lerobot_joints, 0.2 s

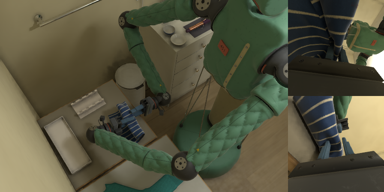R joints 36 50 -98 122 -68 -87 19, 561 -178 879, 99 1 14, -14 0 99, 39. L joints 64 5 -99 64 140 -114 -26, 586 -144 888, -99 9 -15, -15 1 99, 14. Torso joints 796. Base. Camera 908 455 2224, -29 -44 -85, -84 55 0
{"right_j1.pos": 36.4, "right_j2.pos": 50.5, "right_j3.pos": -98.2, "right_j4.pos": 122.2, "right_j5.pos": -68.2, "right_j6.pos": -87.5, "right_j7.pos": 19.1, "right_grip.pos": 36, "left_j1.pos": 64.4, "left_j2.pos": 4.6, "left_j3.pos": -98.6, "left_j4.pos": 64.5, "left_j5.pos": 140.5, "left_j6.pos": -114.1, "left_j7.pos": -26.2, "left_grip.pos": 13, "t1.pos": 795.7, "forward.pos": 0.0, "left.pos": 0.0, "turn_left.pos": 0.0}

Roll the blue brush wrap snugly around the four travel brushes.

{"right_j1.pos": 36.9, "right_j2.pos": 50.5, "right_j3.pos": -97.7, "right_j4.pos": 122.0, "right_j5.pos": -67.5, "right_j6.pos": -86.7, "right_j7.pos": 19.3, "right_grip.pos": 33, "left_j1.pos": 64.4, "left_j2.pos": 4.6, "left_j3.pos": -98.6, "left_j4.pos": 64.5, "left_j5.pos": 140.5, "left_j6.pos": -114.1, "left_j7.pos": -26.1, "left_grip.pos": 10, "t1.pos": 795.7, "forward.pos": 0.0, "left.pos": 0.0, "turn_left.pos": 0.0}
